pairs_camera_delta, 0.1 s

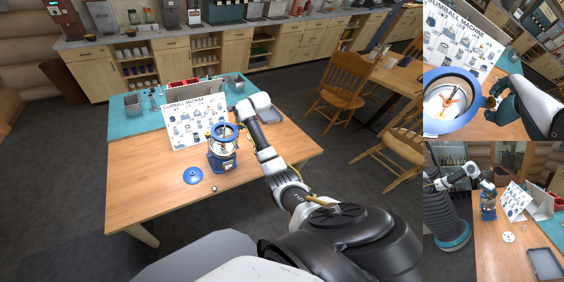R 147 -88 815, 0 67 74, -13 -74 66, 35, tips 15 22 125, 24 71 125, 7 72 126, -10 39 64, -21 39 57. Base. Head -25 48. Camera 839, 0 -67 -74

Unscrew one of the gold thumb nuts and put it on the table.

position x=-2 y=+0 z=+1 rotation rx=+0.0 ry=+20.7 rz=+22.4 grip=+1 thumb thumb_x=+1 thumb_y=+0 thumb_z=+0 index index_x=+0 index_y=+1 index_z=+0 middle middle_x=+0 middle_y=+0 middle_z=+0 ring ring_x=+0 ring_y=+1 ring_z=+2 little little_x=+0 little_y=+0 little_z=+1 | base forward=+0 left=+0 turn_left=+0.0 | head pan=+0.1 tilt=+0.1
